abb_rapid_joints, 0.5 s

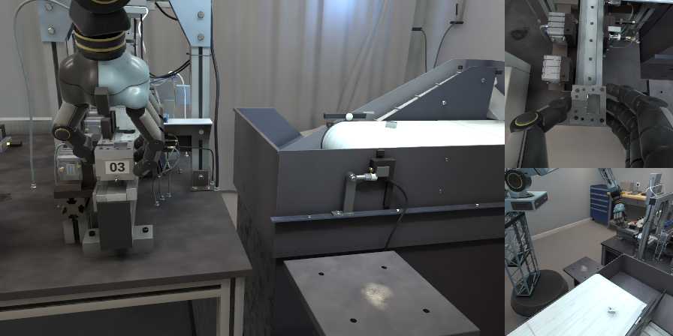R joints -2 62 27 84 -71 48 -156, 865 169 298, 30 -31 -90, -71 -70 0, 50, tips 0 -38 176, 30 35 178, 0 35 178, -30 35 178. Torso joints 680. Camera 370 577 484, 49 -81 -32, -85 -53 4
MoveAbsJ [-2.5,62.2,26.7,83.8,-71.4,48.2,-155.6], vmax, fine, tool0;
g_MoveTo 50.0;
Set_thumb [0.0,-38.0,175.6];
Set_index [30.3,35.2,178.2];
Set_middle [0.0,35.3,178.3];
Set_ring [-30.3,35.4,178.3];
Set_torso [679.8];

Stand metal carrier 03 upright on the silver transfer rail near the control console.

MoveAbsJ [-2.6,62.6,26.4,83.9,-71.8,47.8,-155.0], vmax, fine, tool0;
g_MoveTo 35.0;
Set_thumb [0.0,-24.4,172.6];
Set_index [30.3,28.0,176.8];
Set_middle [0.0,27.9,176.9];
Set_ring [-30.3,28.0,176.9];
